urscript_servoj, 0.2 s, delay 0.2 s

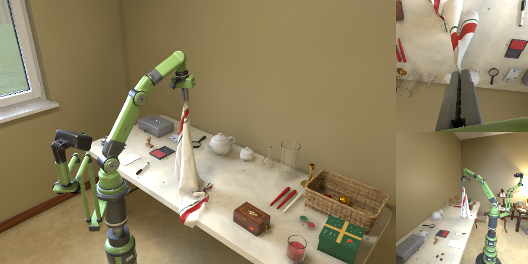R joints -35 28 37 -49 134 100, 364 264 529, 13 11 -99, -91 41 -7, 2. Camera 363 -1301 1153, 3 89 -45, 100 -4 0
servoj([-0.6175, 0.4848, 0.6387, -0.8519, 2.3428, 1.7374])
rq_move(249)

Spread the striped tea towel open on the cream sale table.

servoj([-0.6750, 0.5302, 0.6549, -0.9249, 2.4325, 1.4221])
rq_move(244)
